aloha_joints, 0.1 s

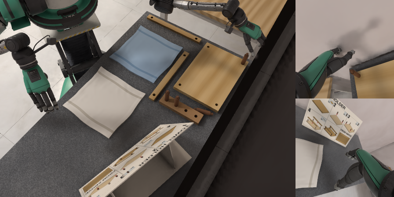R joints 70 62 -44 131 61 -95 56, 456 -198 213, 0 0 -100, 100 0 0, 96, tips 15 -12 123, 21 106 124, 4 106 125, -13 107 122, -28 104 102. L joints 43 50 9 66 24 -68 14, 564 676 128, 13 11 -99, -75 -63 -17, 43, tips 72 -74 97, 26 -130 110, 6 -133 119, -15 -85 121, -30 -55 98. Torso joints 230. Base. Camera 1093 -113 1077, -46 23 -86, 46 89 0
[0.751, 0.876, 0.163, 1.161, 0.424, -1.190, 0.242, 0.44, 0.072, -0.074, 0.097, 0.026, -0.130, 0.110, 0.006, -0.133, 0.119, -0.015, -0.085, 0.121, -0.030, -0.055, 0.098, 1.225, 1.090, -0.767, 2.290, 1.067, -1.658, 0.978, 1.00, 0.015, -0.012, 0.123, 0.021, 0.106, 0.124, 0.004, 0.106, 0.125, -0.013, 0.107, 0.122, -0.028, 0.104, 0.102, 0.230, 0.000, 0.000, 0.000]

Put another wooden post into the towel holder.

[0.759, 0.874, 0.158, 1.148, 0.423, -1.183, 0.239, 0.28, 0.060, -0.102, 0.076, 0.026, -0.140, 0.101, 0.005, -0.148, 0.108, -0.018, -0.140, 0.102, -0.041, -0.119, 0.089, 1.227, 1.083, -0.772, 2.284, 1.063, -1.660, 0.977, 1.00, 0.015, -0.012, 0.123, 0.021, 0.106, 0.124, 0.004, 0.106, 0.125, -0.013, 0.107, 0.122, -0.028, 0.104, 0.102, 0.230, 0.000, 0.000, 0.000]
